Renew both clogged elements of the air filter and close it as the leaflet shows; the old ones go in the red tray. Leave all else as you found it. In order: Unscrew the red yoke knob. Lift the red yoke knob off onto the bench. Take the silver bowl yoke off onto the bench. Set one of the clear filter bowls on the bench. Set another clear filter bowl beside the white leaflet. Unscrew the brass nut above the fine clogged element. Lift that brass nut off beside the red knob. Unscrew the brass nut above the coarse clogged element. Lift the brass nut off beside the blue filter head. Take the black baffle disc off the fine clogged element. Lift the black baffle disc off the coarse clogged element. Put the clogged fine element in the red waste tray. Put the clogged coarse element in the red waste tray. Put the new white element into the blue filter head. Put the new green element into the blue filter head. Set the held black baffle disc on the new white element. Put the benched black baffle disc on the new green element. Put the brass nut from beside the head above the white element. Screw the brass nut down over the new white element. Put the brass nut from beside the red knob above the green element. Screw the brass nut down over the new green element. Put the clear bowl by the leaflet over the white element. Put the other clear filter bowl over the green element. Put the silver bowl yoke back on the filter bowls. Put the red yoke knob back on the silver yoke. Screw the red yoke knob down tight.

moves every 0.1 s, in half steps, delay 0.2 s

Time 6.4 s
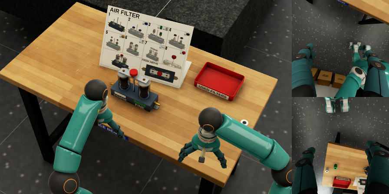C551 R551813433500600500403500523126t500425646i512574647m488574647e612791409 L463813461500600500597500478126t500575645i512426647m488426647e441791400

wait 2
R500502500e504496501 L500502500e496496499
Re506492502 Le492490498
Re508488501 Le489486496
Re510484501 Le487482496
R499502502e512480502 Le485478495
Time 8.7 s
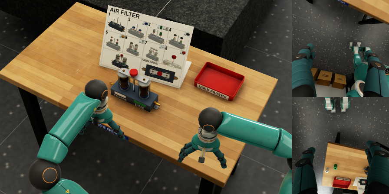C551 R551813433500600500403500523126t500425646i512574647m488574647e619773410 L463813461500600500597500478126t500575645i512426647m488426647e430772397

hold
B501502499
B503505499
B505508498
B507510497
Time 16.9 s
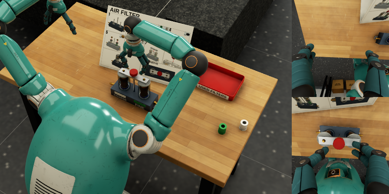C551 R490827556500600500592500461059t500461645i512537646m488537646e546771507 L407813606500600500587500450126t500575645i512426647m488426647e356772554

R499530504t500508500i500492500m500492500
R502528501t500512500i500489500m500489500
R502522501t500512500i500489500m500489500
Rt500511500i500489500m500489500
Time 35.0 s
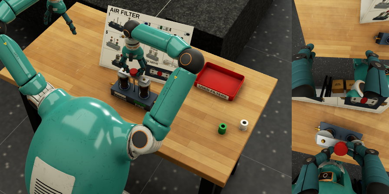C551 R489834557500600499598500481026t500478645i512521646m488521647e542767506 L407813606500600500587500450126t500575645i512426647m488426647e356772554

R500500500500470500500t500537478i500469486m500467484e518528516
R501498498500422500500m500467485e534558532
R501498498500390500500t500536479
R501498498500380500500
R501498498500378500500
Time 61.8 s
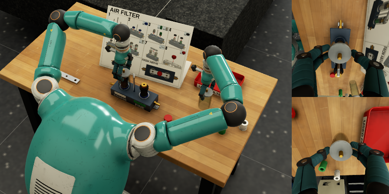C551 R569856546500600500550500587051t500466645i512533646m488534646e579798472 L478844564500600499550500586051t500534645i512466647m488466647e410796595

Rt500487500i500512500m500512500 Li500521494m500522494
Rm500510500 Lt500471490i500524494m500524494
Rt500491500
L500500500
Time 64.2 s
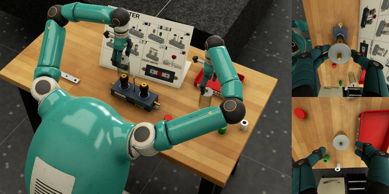C551 R569842545500600500550500587075t500453646i512545646m488545646e578794472 L478824564500600500550500586047t500532645i512468646m488468646e410787591

R418492508500504500500t500512500i500488500m500488500 L438504550
R402494511500504500500t500512500i500489500m500489500 L426514563
R398494512500504500500t500506499i500495499m500495499e482476538 L422520568
R395496509500504500500t500502500i500497500m500497500e479474541 L420522569t500472491i500522494m500523494
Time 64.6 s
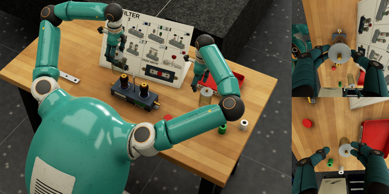C551 R554841547500600500552500585046t500467645i512531647m488531647e576792477 L467823573501600499550500586047t500532645i512468646m488468646e397790593

R391496507t500505499i500496499m500496499e475476547 L420524567
R391496507499504502500t500515496i500489497m500488497e473480552 L420528567
R393496508499504502500t500503500i500497500m500497500e466476554 L422532568
R396496511500504500500t500497501i500502501m500502501e461474557 L426540563
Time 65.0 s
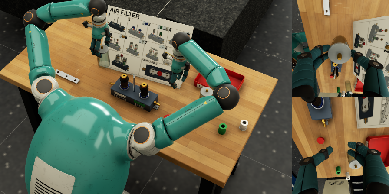C551 R531840548501600500554500584034t500474645i512525646m488525646e571787487 L450829587501600499550500586047t500532645i512468646m488468646e377797592

R398498512500504500500e456476560 L429552557
R409502509e458480552 L441568548
R427510506499502502500 L455580536
R457524503 L475574519
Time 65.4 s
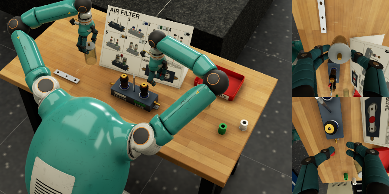C551 R509840550501600500557500582032t500475645i512524646m488524646e561781500 L434839600501600499550500586047t500532645i512468646m488468646e362802586

R481536500t500503500i500496500m500496500 L491560508
R496536499t500511500i500489500m500489500 L499542502
R498526499t500506499i500495499m500495499 L501526498t500479494i500517496m500518496
R500514500t500501500i500498500m500498500 L501512498t500493498i500506499m500506499
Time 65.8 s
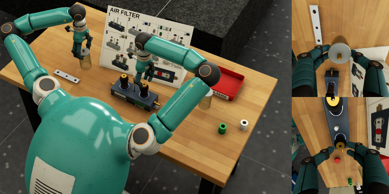C551 R500845550501600499557500582030t500476645i512523647m488523647e559783505 L429854604500600499550500586047t500532645i512468646m488468646e357805584

Rt500501500i500498500m500498500 L500504500500498500500t500501500i500499500m500499500
Rt500512496i500490497m500491497 Lt500502500i500498500m500498500
Rt500521492i500484494m500484494 Lt500502500i500497500m500497500
Rt500523490i500482493m500483493 Lt500503500i500496500m500496500
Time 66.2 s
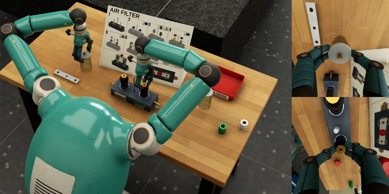C551 R500848550500600500557500582020t500480645i512518647m488517646e559784505 L429856604500600500550500587050t500534645i512467646m488467646e357805584

Rt500522490 Lt500513500i500488500m500488500
Ri500483493 Li500490500m500490500
Lt500508500
Rt500523489i500482493m500483494 Li500497500
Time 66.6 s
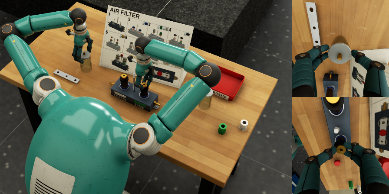C551 R500848550500600500557500582015t500483645i512515646m488514645e559784505 L429856604500600499550500587065t500541645i512459646m488459647e357805584

Rt500525487i500480491m500482492
Ri500480492
L500496500
Ri500481492m500482492 L501486498
L501474498
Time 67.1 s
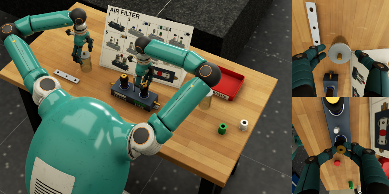C551 R500848550500600500557500582014t500483645i512515646m488514646e559784505 L429856604500600499550500587074t500546645i512455646m488455646e357805584

L500458500
L501446503
L502450501e508484501
L502464501
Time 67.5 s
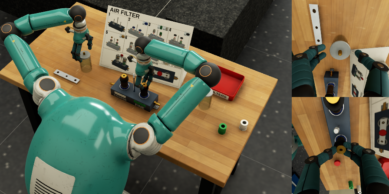C551 R500848550500600500557500582014t500483645i512515646m488514646e559784505 L429849604501600500550500587074t500546645i512455646m488455646e358804585

L501482498
L500494500
hold
hold
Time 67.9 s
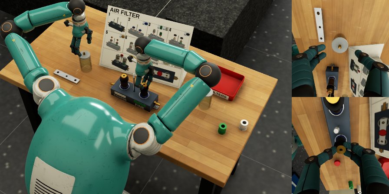C551 R500848550500600500557500582014t500483645i512515646m488514646e559784505 L429842603501600499550500587074t500546645i512455646m488455646e359802585

Rt500529484i500477490m500478490
Rt500534478i500473486m500474487
R499498502500494500500t500535477i500472485m500473486
R502498501500458500500
R502498501502420501500i500473486e508514502
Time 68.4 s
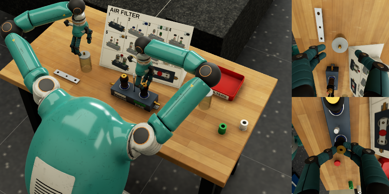C551 R500848550501600499553500585013t500484644i512514646m488514646e559784505 L429842604500600499550500587074t500546645i512455646m488455646e359802585

R501498503502402501500
R497498503500400500500t500527485i500477490m500481491
R497498503500398500500t500510496i500491497m500495498e505522510
R497498503499402502500t500499500i500499500m500502500
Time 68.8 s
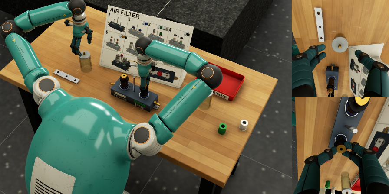C551 R501848550501600500496500600012t500485644i512516646m488511645e561788506 L430842603500600500550500587074t500546645i512455646m488455646e359802585

R496500501499438502500t500498500i500501500m500503500
R496500501500484500500t500497500i500502500m500504500 L500500500
R496500499498544499500t500497500i500504500m500504500e492484498
R496500499498594499500t500494501i500507500m500509501
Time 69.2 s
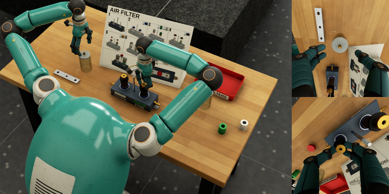C551 R501848551500600501454499589019t500481644i512518646m488515646e562791507 L429842604500600499550500587074t500546645i512455646m488455646e359802585

R496500499500616500500t500493501m500510501
R498500499500620500500t500496501m500507501e490472491
R500500500500620500500m500503500
R497500501500620500500
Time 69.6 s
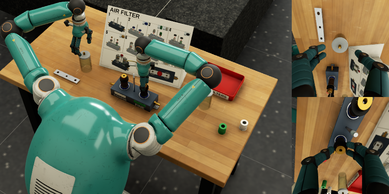C551 R500848551500600500529500596033t500474645i512524646m488524646e559785506 L429842604500600499550500587074t500546645i512455646m488455646e359802585

R498502499500620500500e487472489
R499500502500622500500t500504500i500496500m500496500
R499498502500622500500t500511500i500489500m500489500
R497498501500612500500t500510497i500493498m500493498e482472492
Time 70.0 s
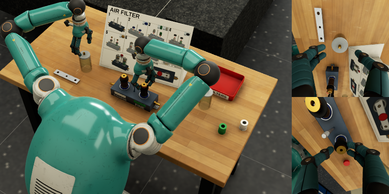C551 R500848551500600500593500537032t500475646i512524646m488524646e557780504 L429842604500600499550500587074t500546645i512455646m488455646e359802585

R499498502501570498500t500502500i500498500m500498500
R499498502500518500500t500502500i500498500m500498500
R500498500500454500500t500517494i500487496m500485496
R501500498500404500500t500531483i500475489m500475489
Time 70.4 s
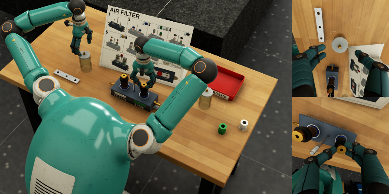C551 R500848551500600499599500487020t500482645i512518646m488519646e554776502 L429842604500600499550500587074t500546645i512455646m488455646e359802585

R501500498500384500500t500533480i500473487m500473487e517526507
R501500498500380500500
R503500499500380500500t500532480i500474488m500473487e515526507
R503500499500380500500i500475488
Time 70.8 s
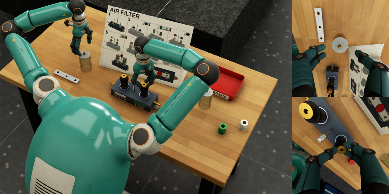C551 R500848551501600500580500560013t500485644i512515645m488516646e558781504 L429842604500600500550500587074t500546645i512455646m488455646e359802585

R502500501500378500500t500531481m500474488e512526508
R504500501500378500500t500524487i500482492m500480491
R504500501500380500500t500509497i500494498m500493498
R503500503500388500500t500499500i500501500m500501500e510526507
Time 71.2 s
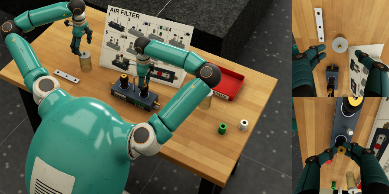C551 R500848550500600500503500600013t500485644i512514645m488516646e560787506 L429842603500600500550500587074t500546645i512455646m488455646e359802585

R501500503500428500500t500498500i500503500m500502500
R501500503498482499500t500498499i500504500m500503500
R499500502498546499500t500497499i500504500m500504500
R498500499500596500500t500494500i500507500m500506500e490472491
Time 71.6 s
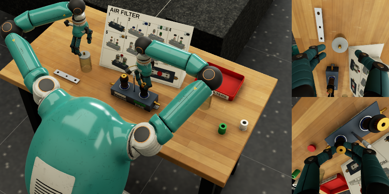C551 R500848550500600500453500588019t500481645i512517646m488518646e561791507 L429842604500600500550500587074t500546645i512455646m488455646e359802585

R498502499500616500500t500493501i500506501
R498500499500620500500
R497500501500620500500t500498501e490474491
R497500501502622501500
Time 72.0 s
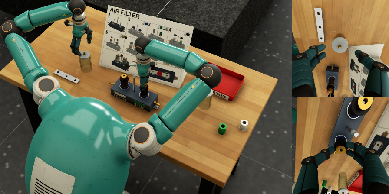C551 R500848550500600500529500596032t500475645i512523646m488524646e559786506 L429842604500600499550500587074t500546645i512455646m488455646e359802585

R499500502500620500500i500501500e487470488
R500500500500620500500t500504500i500496500m500497500
R499500502500620500500t500511500i500490500m500489501
R499500502500612500500t500510497i500493498m500494499e487472489
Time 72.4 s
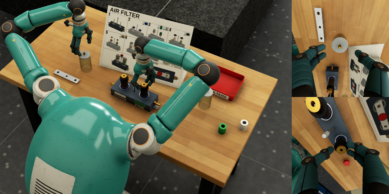C551 R500848551500600500593500538032t500475646i512523647m488524646e557779504 L429842604500600499550500587074t500546645i512455646m488455646e359802585

R502500501500570500500t500503500i500498500m500499500
R500498500500518500500t500504499i500497499m500496499
R500500500500454500500t500518493i500485495m500484495
R501500498500406500500t500532482i500474488m500473488
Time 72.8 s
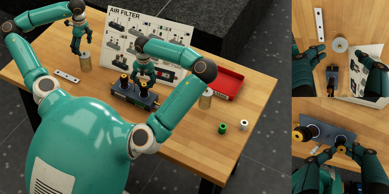C551 R500848551500600500599500487019t500482645i512518646m488519646e555776502 L429842604500600499550500587074t500546645i512455646m488455646e359802585

R501500498500384500500t500536477i500470485m500470485e515524507
R501500498500380500500t500534478i500474487m500473486
R503500497500380500500t500533480i500476489m500473487
R503500499500380500500t500531481i500477489e514528509
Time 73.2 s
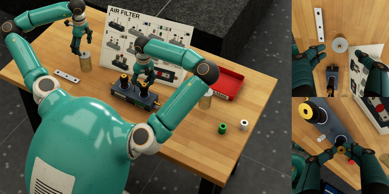C551 R500848551500600500580500560013t500485644i512514645m488516646e558781504 L429842604500600499550500587074t500546645i512455646m488455646e359802585

R504500499500378500500i500478490m500474488
R504500501500378500500t500524488i500483493m500480492e510524507
R504500501500380500500t500509497i500494498m500493498
R503500503500388500500t500499500i500501500m500501500
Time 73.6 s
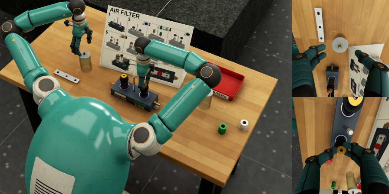C551 R500848550500600500503500600013t500485644i512514645m488516646e560787506 L429842604500600500550500587074t500546645i512455646m488455646e359802585

R501500503500430500500t500498500i500502500m500502500
R499502502500482500500t500498500i500503500m500503500
R499502502500546500500t500497499i500504500m500504500e495486496
R499500502500594500500t500494500i500508500m500506500
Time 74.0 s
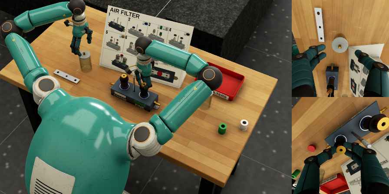C551 R500848550500600501454500589019t500481645i512516646m488518646e562791507 L429842604500600499550500587074t500546645i512455646m488455646e359802585

R498498499500616500500t500493500i500507501e488470490
R498500499500620500500
R498500499500622500500t500498501
R497500501500622500500e488470490
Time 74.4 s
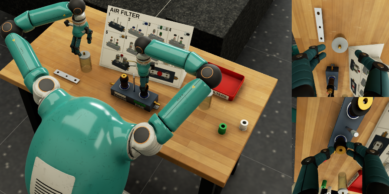C551 R500848551501600500529500596032t500475645i512524646m488524646e560786506 L429842604500600499550500587074t500546645i512455646m488455646e359802585

R499500502500620500500
R500500500500620500500t500504500i500496500m500497500
R500500500500620500500t500511500i500489500m500489500e485470487
R499500502500612500500t500510497i500493498m500493499
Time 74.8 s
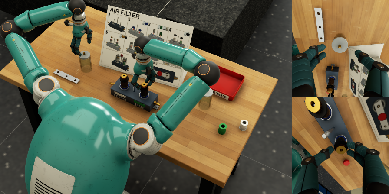C551 R500848551500600500593500537032t500475646i512524647m488524646e557780504 L429842604500600499550500587074t500546645i512455646m488455646e359802585

R499498502502570501500t500503500i500498500m500498500
R498500499502518501500t500503499i500498500m500498500
R501500498500454500500t500517493i500485495m500485495
R501500498498404499500t500531483i500474489m500475489e512520508
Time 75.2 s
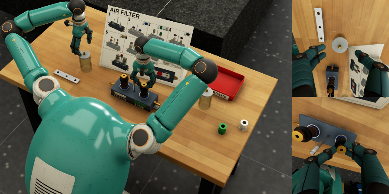C551 R500848551500600500599500487019t500482645i512518646m488519646e555776502 L429842604500600499550500587074t500546645i512455646m488455646e359802585

R501500498500384500500t500536477i500470485m500471486
R501498498500380500500t500534479i500473487m500473487
R503498499500380500500t500533480i500475488e514528509
R504500499500380500500t500531481i500476488m500474487
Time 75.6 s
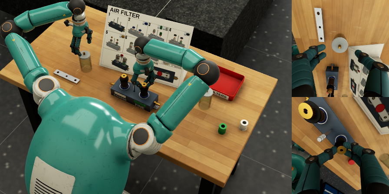C551 R500848551500600500580500560013t500485644i512514646m488516646e558782504 L429842604500600499550500587074t500546645i512455646m488455646e359802585

R504500499500380500500t500531482i500477489m500475488e513526506
R504500501500378500500t500524488i500482492m500481492
R504500501500378500500t500508497i500494498m500493498e508524509
R503500503500388500500t500499500i500501500m500501500
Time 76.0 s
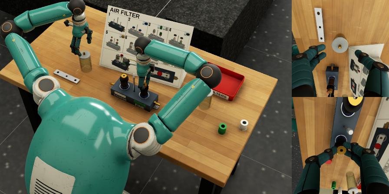C551 R500848550500600500503500600013t500485644i512514646m488516646e560788506 L429842604500600500550500587074t500546645i512455646m488455646e359802585

R503500503500430500500t500498500i500502500m500502500
R501500503500474500500t500498500i500503500m500504500
Rt500497500i500504500m500504500
Rt500494500i500507500m500506500
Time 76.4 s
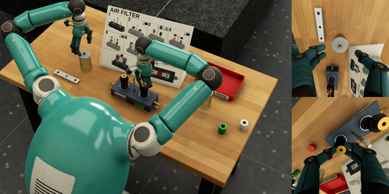C551 R501848550500600501451500587019t500481645i512517646m488518646e562791507 L429842604500600500550500587074t500546645i512455646m488455646e359802585

Rt500493500i500507500
Rt500495500i500505500
R498500499500518500500t500498500
R498500499500564500500
